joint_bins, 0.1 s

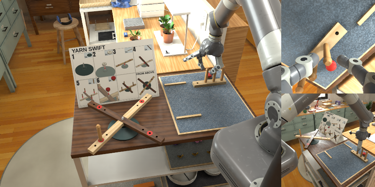R joints 12 52 -9 82 0 52 -66, 684 -189 112, 6 3 -100, 90 43 6, 32, tips 0 -29 176, 30 125 157, 0 27 178, -30 123 158. Torso joints 855. Base. Camera -243 525 885, 73 -26 -64, -37 -93 -4

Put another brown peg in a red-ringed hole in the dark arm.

128 130 128 128 129 126 128 54 128 128 128 128 128 128 128 128 128 128 128 128 128 128 128 128
